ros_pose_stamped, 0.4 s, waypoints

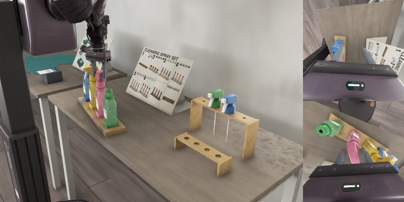R 293 43 235, 0 0 -100, -40 92 0, 48. L 476 348 344, 0 0 -100, 98 -19 0, 58. Base. Camera -350 -1149 679, 57 72 -40, 78 -63 0
right_pose: {position: {x: 0.2935, y: 0.0434, z: 0.2351}, orientation: {x: 0.204, y: -0.979, z: 0.001, w: 0.002}}
right_gripper: {position: 0.0481}
left_pose: {position: {x: 0.4763, y: 0.3485, z: 0.3440}, orientation: {x: -0.770, y: -0.638, z: 0.003, w: 0.000}}
left_gripper: {position: 0.0580}
base: {forward: 0.0000, left: 0.0000, turn_left: 0.000}

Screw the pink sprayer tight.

right_pose: {position: {x: 0.2937, y: 0.0429, z: 0.2357}, orientation: {x: 0.204, y: -0.979, z: 0.000, w: 0.000}}
right_gripper: {position: 0.0010}
left_pose: {position: {x: 0.4764, y: 0.3482, z: 0.3441}, orientation: {x: -0.770, y: -0.638, z: 0.002, w: 0.001}}
base: {forward: 0.0000, left: -0.0002, turn_left: 0.000}
